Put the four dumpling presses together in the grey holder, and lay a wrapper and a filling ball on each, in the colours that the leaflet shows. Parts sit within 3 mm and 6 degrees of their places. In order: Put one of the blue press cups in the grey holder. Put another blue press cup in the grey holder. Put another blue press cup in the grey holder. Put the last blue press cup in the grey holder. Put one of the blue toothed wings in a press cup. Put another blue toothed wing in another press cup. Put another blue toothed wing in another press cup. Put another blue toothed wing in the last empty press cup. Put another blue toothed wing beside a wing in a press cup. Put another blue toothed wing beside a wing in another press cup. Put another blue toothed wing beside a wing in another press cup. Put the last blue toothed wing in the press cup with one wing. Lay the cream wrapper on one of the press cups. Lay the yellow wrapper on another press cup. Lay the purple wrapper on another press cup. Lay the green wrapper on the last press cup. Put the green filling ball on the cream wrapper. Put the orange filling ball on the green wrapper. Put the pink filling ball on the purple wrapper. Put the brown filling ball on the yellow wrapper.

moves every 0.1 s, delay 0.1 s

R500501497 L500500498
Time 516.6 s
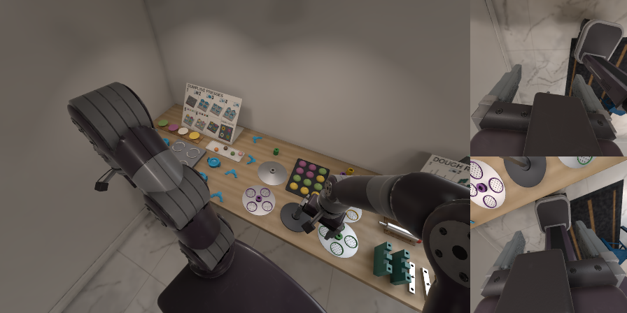C550 R556656304500600500576500435094e548546253 L407654338500600500576500435094e443548303

B500502500
B502508502
B503515504
B505523506
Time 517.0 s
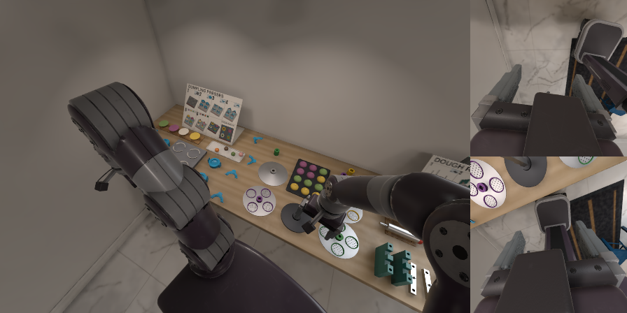C550 R555656304500600500576500435094e548547254 L406653339499600500576501435094e442548304

B506531507
B508538509
B509545511
B510551512
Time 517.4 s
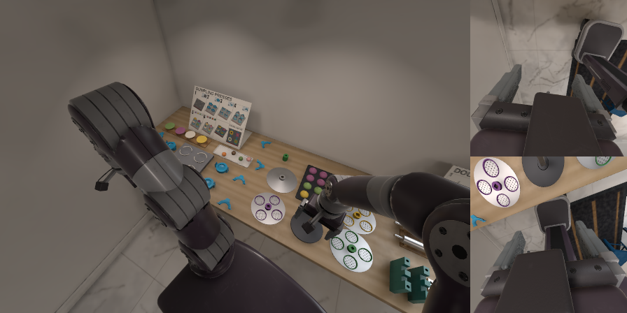C550 R555656304500600500576500435094e549547252 L407653339500600500576500435094e444548302

B511556513
B512560515
B512563516
B513565515
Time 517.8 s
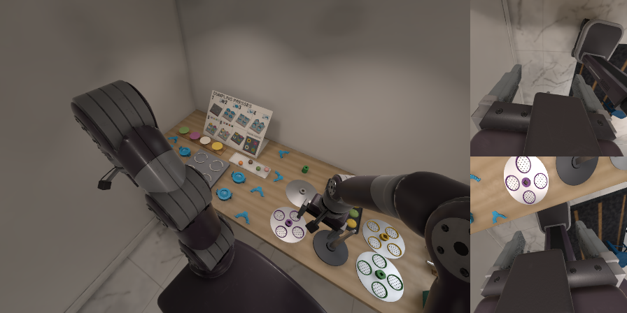C550 R561656304500600500576500435094e558546252 L412654339500600500576500435094e454547301

R503501498 B513567516
B513568516
B513568517
B513568516
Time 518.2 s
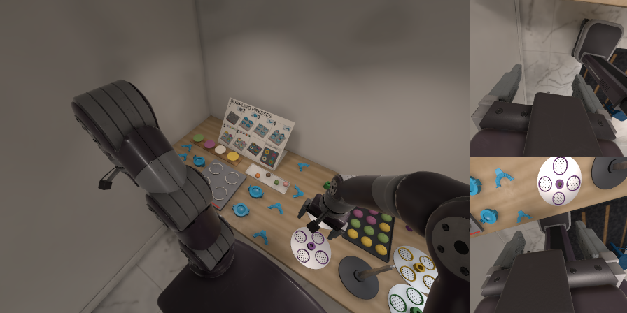C550 R560656304500600500576500435094e557547251 L411653339500600500576500435094e452547300

B512565516
B512561515
B512557514
B511553512
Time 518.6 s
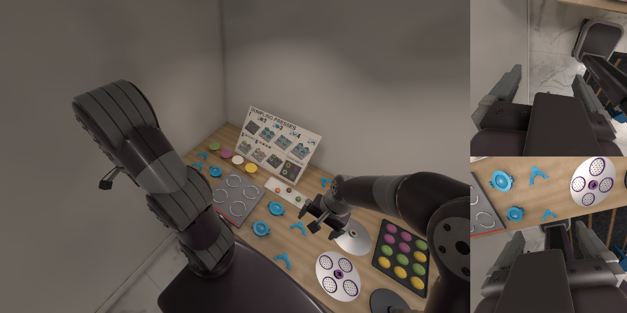C550 R561656304500600500576500435094e557547251 L412653339500600500576500435094e453546300

B509547511
B508541510
B507533509
B505526507
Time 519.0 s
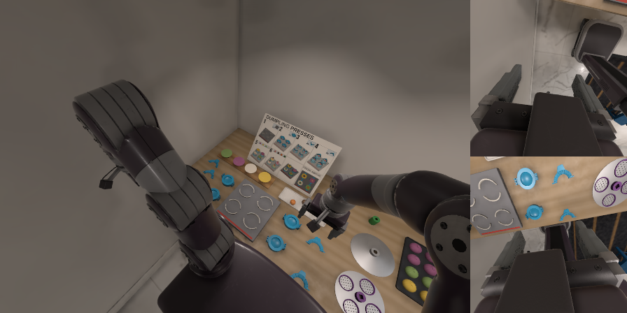C549 R561655307500600500576500435094e557547258 L412653341500600500576500435094e452547306

B504519504
B503512502
hold
hold
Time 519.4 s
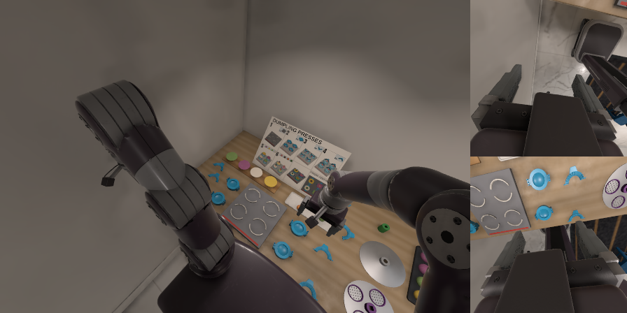C549 R560656308500600499576500435094e555548260 L412654343500600499576500435094e450548308

hold
hold
L499501501
hold
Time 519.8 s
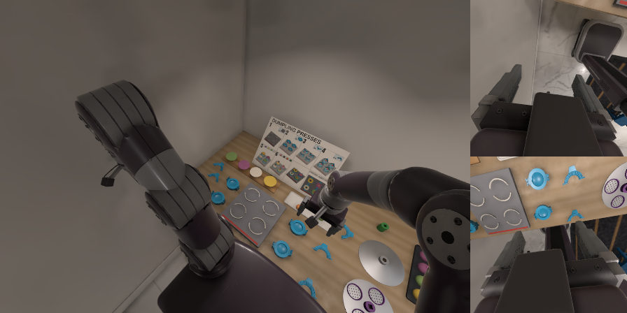C549 R560656309500600500576500435094e554548263 L411653344500600500576500435094e448548311

hold
hold
hold
hold
